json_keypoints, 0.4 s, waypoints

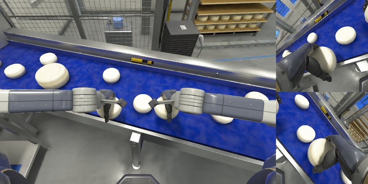R 431 -128 112, -3 -1 -100, 100 8 -3, 96, tips 15 -13 122, 22 110 121, 4 107 125, -12 103 123, -28 102 104. L 432 128 112, -4 1 -100, -99 9 4, 96, tips 15 15 122, 21 -113 121, 4 -106 126, -13 -102 122, -28 -100 104. Base. Head 0 52. Camera 110 0 637, 62 0 -79, 0 -100 0
{"right": {"points": [434.6, -127.7, 231.7, 372.9, -133.1, 113.7, 488.5, -123.6, 109.9], "thumb": [15.4, -13.0, 122.0], "index": [21.5, 110.5, 121.3], "middle": [4.5, 107.2, 124.7], "ring": [-12.3, 103.2, 122.6], "little": [-28.5, 102.0, 103.6]}, "left": {"points": [436.3, 127.3, 232.0, 373.8, 133.5, 114.4, 489.2, 122.5, 109.7], "thumb": [15.0, 15.4, 121.6], "index": [21.3, -113.1, 120.9], "middle": [4.1, -106.3, 125.6], "ring": [-12.5, -102.0, 121.7], "little": [-27.6, -100.4, 104.4]}, "base": [0.0, 0.0, 0.000], "head": [-0.001, 0.900]}

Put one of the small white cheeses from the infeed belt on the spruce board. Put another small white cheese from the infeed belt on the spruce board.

{"right": {"points": [433.6, -130.6, 233.2, 373.5, -135.7, 115.0, 486.3, -126.4, 111.5], "thumb": [14.1, 10.1, 125.3], "index": [20.4, 88.7, 127.4], "middle": [4.6, 98.0, 125.8], "ring": [-12.5, 100.2, 122.9], "little": [-28.4, 102.0, 103.9]}, "left": {"points": [435.4, 124.4, 234.1, 373.8, 130.8, 116.4, 487.8, 120.0, 111.9], "thumb": [11.0, -3.6, 124.7], "index": [19.3, -88.1, 127.9], "middle": [4.9, -90.2, 126.6], "ring": [-11.5, -96.9, 123.1], "little": [-27.5, -100.3, 104.4]}, "base": [7.0, 18.4, 0.039], "head": [0.002, 0.900]}
